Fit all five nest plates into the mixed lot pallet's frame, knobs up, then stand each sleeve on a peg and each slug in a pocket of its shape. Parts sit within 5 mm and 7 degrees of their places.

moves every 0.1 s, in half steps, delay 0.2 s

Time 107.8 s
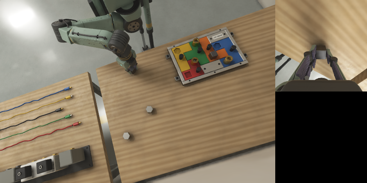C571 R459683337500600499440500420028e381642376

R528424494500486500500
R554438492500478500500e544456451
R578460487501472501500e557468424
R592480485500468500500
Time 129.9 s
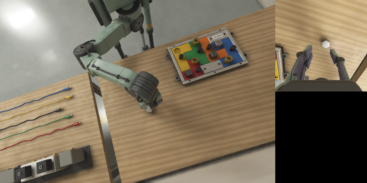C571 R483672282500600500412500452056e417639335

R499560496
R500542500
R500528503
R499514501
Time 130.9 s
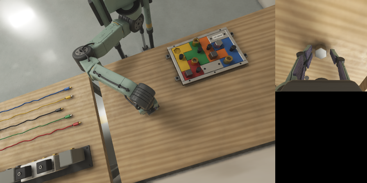C571 R482685281500600500412500452056e413645335

R501500496500500500460
R500500500500500500460
R500500500500500500460
hold
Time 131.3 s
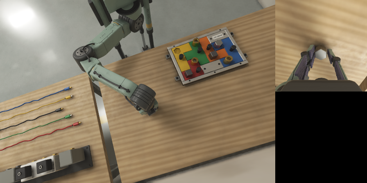C571 R483685280500600500412500452032e414645335

hold
hold
hold
hold
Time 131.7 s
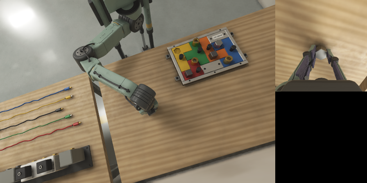C571 R483685280500600500412500452032e414646335

hold
R500484500
R501464501e506476503
R503436503
R506418506
R513422524500502500500e517460509
R523434545500504500500
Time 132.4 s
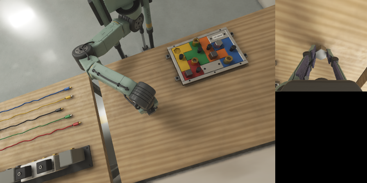C571 R483675281500600500412500452032e416640335

R534460568500506500500
R541482584500506500500e496478516
R542496588500506500500
R539496588503508500500
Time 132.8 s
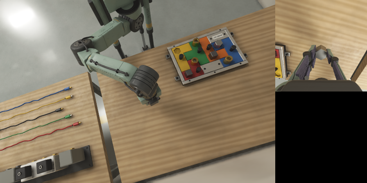C571 R490664294500600499411499455032e417633338

R539498585503508500500e500480511
R539498585501508499500
R542498588501508499500
R546500589501508499500e518492493
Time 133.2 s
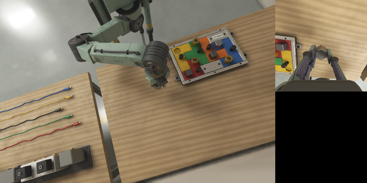C571 R498664313499600499408499460032e417629341

R548502588503508500500e527500482
R549502592501508499500
R545500591500508500500e537504477
R541500592500506500500
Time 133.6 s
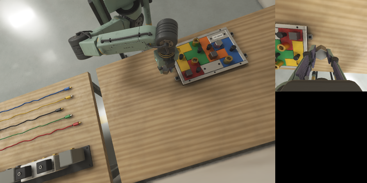C571 R507664329499600500406499465032e422627339

R544500592503506500500e550500476
R542498591503506500500e558502473
R538510581e562516466
R534524571501502499500e557516472
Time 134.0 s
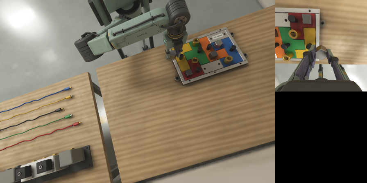C571 R517664351499600499405499470032e432627334

R521540538
R508552514
R503544500
R501528499
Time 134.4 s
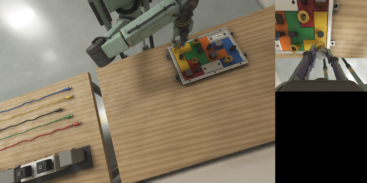C571 R522672361499600500404499471032e440630330

R500512500
hold
hold
hold
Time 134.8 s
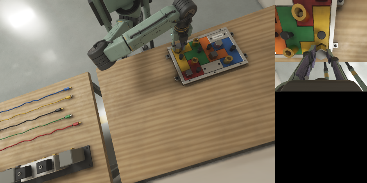C571 R522676361500600500404500471032e439632329

hold
hold
R500500500
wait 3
R499498499
R500500497
R500504497
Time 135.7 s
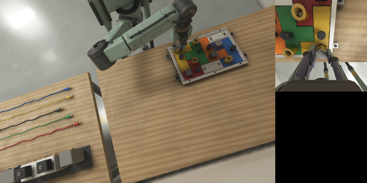C571 R522676361500600500404500471032e439632329

R499506499
R499506499
R500506500
hold
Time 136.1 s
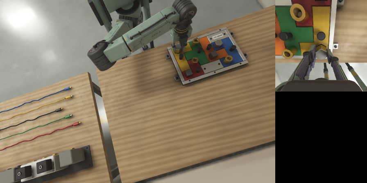C571 R522678360500600500404500471032e439633328

hold
hold
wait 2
R500502500
R499502499
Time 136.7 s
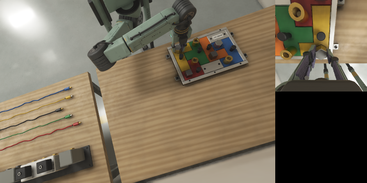C571 R522678360500600500404500471032e439633328

R500504497
R500504497
R500504500
R500502500
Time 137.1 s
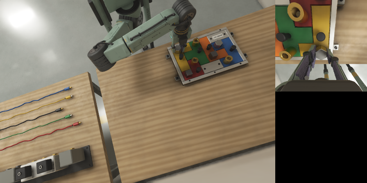C571 R522680360500600500404500471032e439634328

hold
R500500500
hold
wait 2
R500500500500500500521
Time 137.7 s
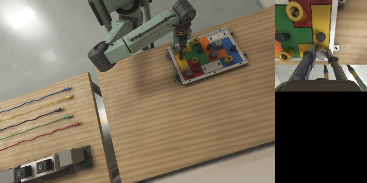C571 R522680360500600500404500471032e439634328

hold
hold
hold
hold
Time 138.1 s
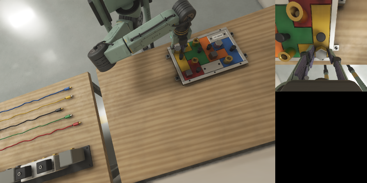C571 R522680360500600500404500471052e439634328

hold
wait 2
R500486500
R500468500
R500446500
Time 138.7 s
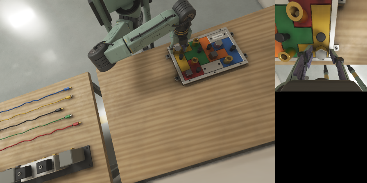C571 R522679360500600500404500471053e439634328

R500430500
R493418504e500464520
R483418508499500501540
R465424515499500501540
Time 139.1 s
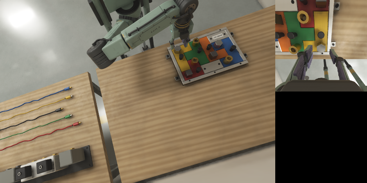C571 R522665360500600500404500471053e439628331

R450436521500500500540
R442444524501500501540
R442450524501500501540
R450458521501500501540
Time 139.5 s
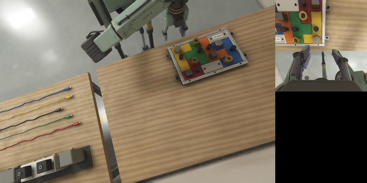C571 R511649365500600500404500471081e434624335

R460468517501500501535
R472478511
R482488507
R492496503
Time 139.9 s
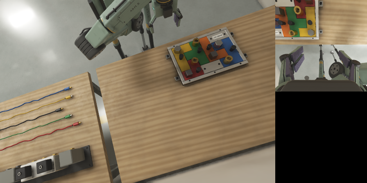C571 R503643368500600500404500471116e429623338

R496500501
hold
R500500500
hold
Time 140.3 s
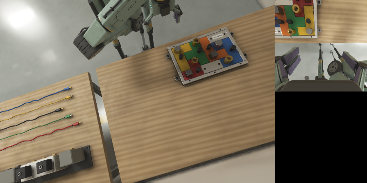C571 R502642368500600500404500471120e428623338

hold
hold
hold
hold
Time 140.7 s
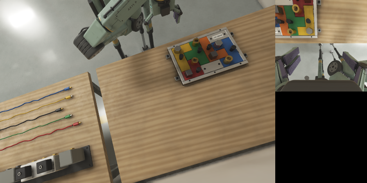C571 R502642368500600500404500471120e428623338

hold
hold
hold
hold
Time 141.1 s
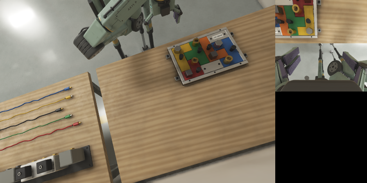C571 R502642368500600500404500471120e428623338

done
